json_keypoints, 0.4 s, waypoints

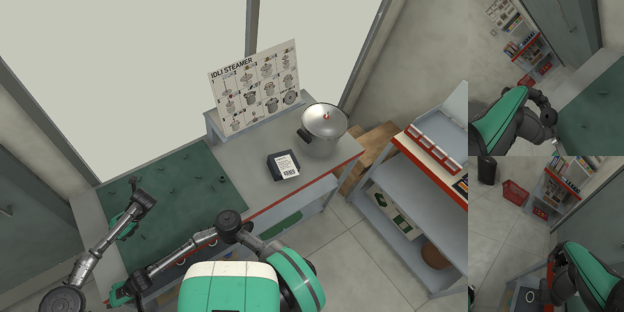R 327 287 41, 0 -1 -100, 27 96 -1, 20, tips 16 22 106, 17 72 107, 6 43 74, -10 40 66, -22 39 60. L 503 166 213, -1 0 -100, -15 -99 0, 36, tips 15 -20 124, 24 -71 125, 7 -71 126, -10 -42 57, -22 -42 51. Base. Camera 5 25 1252, 46 -28 -84, -52 -85 0
{"right": {"points": [327.9, 287.9, 161.0, 321.9, 267.7, 41.2, 332.8, 306.5, 40.9], "thumb": [16.3, 22.2, 106.5], "index": [16.8, 71.9, 107.3], "middle": [6.3, 43.1, 74.5], "ring": [-9.7, 40.0, 66.1], "little": [-21.7, 39.1, 59.6]}, "left": {"points": [504.0, 165.6, 332.9, 499.3, 138.5, 212.8, 507.5, 193.7, 213.0], "thumb": [15.4, -20.2, 124.2], "index": [23.7, -70.6, 125.0], "middle": [6.8, -71.5, 125.5], "ring": [-9.7, -42.5, 56.6], "little": [-21.9, -41.9, 51.3]}, "base": [0.0, 0.0, 0.000]}

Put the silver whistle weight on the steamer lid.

{"right": {"points": [313.0, 237.1, 145.2, 361.1, 207.6, 37.3, 369.2, 247.8, 37.7], "thumb": [16.2, 22.0, 106.4], "index": [16.6, 71.5, 107.5], "middle": [6.3, 43.2, 73.7], "ring": [-9.7, 40.2, 66.2], "little": [-21.6, 39.2, 59.7]}, "left": {"points": [504.2, 165.2, 332.9, 500.6, 145.8, 212.9, 506.5, 185.8, 213.0], "thumb": [16.8, -28.2, 123.0], "index": [23.5, -66.8, 124.3], "middle": [6.9, -67.6, 124.6], "ring": [-9.8, -42.5, 56.7], "little": [-21.6, -41.9, 51.3]}, "base": [0.1, 0.0, 0.000]}
